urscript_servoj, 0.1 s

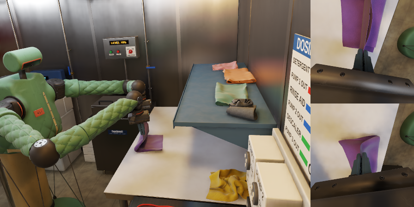R joints 84 31 -77 97 -96 92 -42, 819 -28 1017, 8 12 -99, -95 -29 -12, 2. L joints 77 42 -68 109 79 -94 -24, 779 138 1016, 17 -14 -98, -98 -7 -16, 2. Torso joints 630. Base. Camera 1286 -1214 1646, -29 89 -34, 96 28 -8
servoj([1.4745, 0.5333, -1.3429, 1.6963, -1.6702, 1.6099, -0.7253]) # right
rq_move(250) # right
servoj([1.3443, 0.7411, -1.1870, 1.8991, 1.3800, -1.6326, -0.4116]) # left
rq_move(250) # left
set_torso([0.630])
set_base([0.000, 0.000, 0.0000])

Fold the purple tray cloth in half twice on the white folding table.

servoj([1.4748, 0.5021, -1.3480, 1.6283, -1.6494, 1.6262, -0.7574]) # right
rq_move(248) # right
servoj([1.3432, 0.7268, -1.1858, 1.8412, 1.4116, -1.6450, -0.4467]) # left
rq_move(249) # left
set_base([0.000, 0.000, -0.0002])
